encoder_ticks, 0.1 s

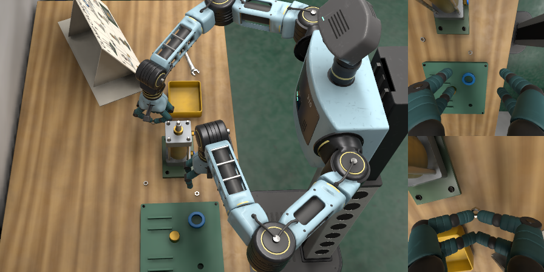R joints 84 32 -96 82 -93 81 -116, 528 -142 50, -1 0 -100, 97 -23 -1, 3, tips 19 -10 109, 19 9 109, -19 6 108, -19 -6 108. L joints 95 48 -91 123 -86 90 -105, 385 133 154, 0 -1 -100, -100 0 0, 76, tips 19 46 131, 19 -46 131, -19 -46 131, -19 46 131. Torso joints 745. Base. Camera 497 816 1447, -7 -54 -84, -100 6 5
3004,2409,957,2979,987,2965,730,3,19,-10,109,19,9,109,-19,6,108,-19,-6,108,3128,2592,1014,3443,1071,3073,851,76,19,46,131,19,-46,131,-19,-46,131,-19,46,131,745,0,0,2048

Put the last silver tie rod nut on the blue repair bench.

2960,2388,940,2910,958,2913,736,0,19,-6,106,19,2,103,-19,2,105,-19,-2,105,3128,2592,1014,3444,1072,3073,852,75,19,45,131,19,-46,132,-19,-46,131,-19,45,131,745,0,0,2048
